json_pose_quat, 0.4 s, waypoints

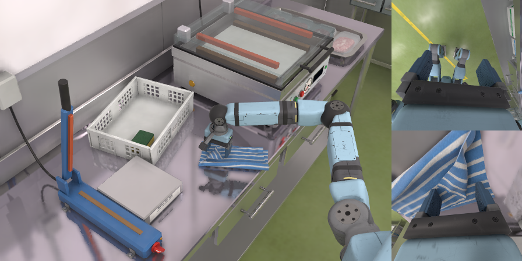R 334 -801 869, 0 0 -100, 83 -55 0, 72. L 575 -14 1031, 0 0 -100, 0 -100 0, 94. Camera 609 420 2071, -11 -74 -66, -99 15 1
{"right": {"position": [0.334, -0.801, 0.869], "rotation": [0.002, 0.881, 0.473, -0.001], "gripper": 0.072}, "left": {"position": [0.575, -0.014, 1.031], "rotation": [0.000, -1.000, 0.000, 0.000], "gripper": 0.094}}

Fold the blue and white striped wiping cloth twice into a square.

{"right": {"position": [0.334, -0.801, 0.866], "rotation": [0.002, 0.883, 0.469, 0.000], "gripper": 0.082}, "left": {"position": [0.575, -0.014, 1.030]}}
